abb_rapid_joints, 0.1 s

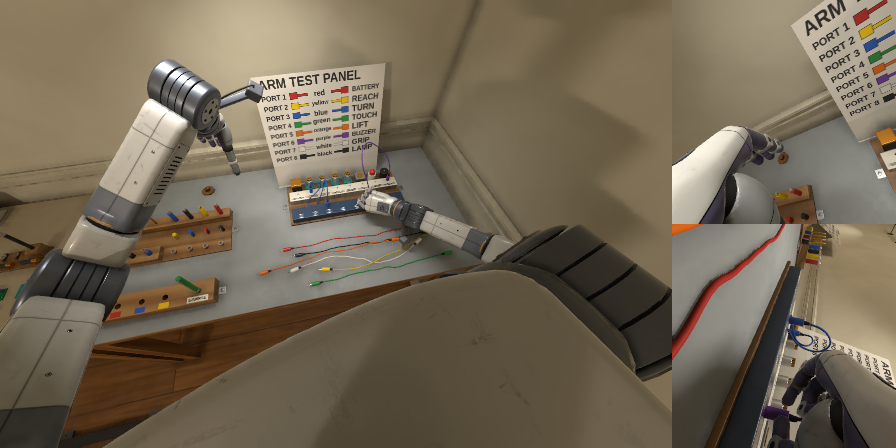R joints -3 47 -23 78 -5 15 -19, 552 -403 52, 84 -28 -47, 38 92 12, 3, tips 18 34 107, 18 60 107, 7 43 71, -10 42 60, -22 41 55. L joints 64 7 -53 88 25 -99 53, 626 -13 355, 0 0 -100, -100 0 0, 96, tips 15 12 123, 21 -106 124, 4 -106 125, -13 -107 122, -28 -104 102. Torso joints 843. Base. Camera 113 -33 741, 48 -25 -84, -46 -89 0
T_ROB_R: MoveAbsJ [-2.7,46.9,-23.0,78.1,-4.7,15.5,-19.4], vmax, fine, tool0;
T_ROB_R: g_MoveTo 3.2;
T_ROB_R: Set_thumb [17.9,33.6,106.6];
T_ROB_R: Set_index [18.4,60.1,107.2];
T_ROB_R: Set_middle [6.6,43.4,71.3];
T_ROB_R: Set_ring [-9.7,41.7,60.5];
T_ROB_R: Set_little [-21.8,40.6,54.8];
T_ROB_L: MoveAbsJ [63.7,6.9,-52.6,88.0,25.3,-99.0,52.6], vmax, fine, tool0;
T_ROB_L: g_MoveTo 96.0;
T_ROB_L: Set_thumb [15.1,12.0,123.1];
T_ROB_L: Set_index [21.1,-105.6,124.2];
T_ROB_L: Set_middle [4.0,-106.2,125.3];
T_ROB_L: Set_ring [-12.5,-106.9,121.5];
T_ROB_L: Set_little [-28.1,-104.4,102.2];
Set_torso [843.4];
Set_base [0.0,0.0,0.0];

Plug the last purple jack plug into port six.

T_ROB_R: MoveAbsJ [-6.7,48.4,-20.8,83.0,-4.1,13.8,-19.7], vmax, fine, tool0;
T_ROB_R: g_MoveTo 12.1;
T_ROB_R: Set_thumb [17.3,27.2,106.8];
T_ROB_R: Set_index [17.4,66.1,107.2];
T_ROB_R: Set_middle [6.6,43.3,73.6];
T_ROB_R: Set_ring [-9.8,40.9,61.8];
T_ROB_R: Set_little [-21.0,39.9,56.6];
T_ROB_L: MoveAbsJ [63.7,6.8,-52.7,87.6,25.3,-98.8,52.5], vmax, fine, tool0;
Set_base [0.0,0.1,0.0];
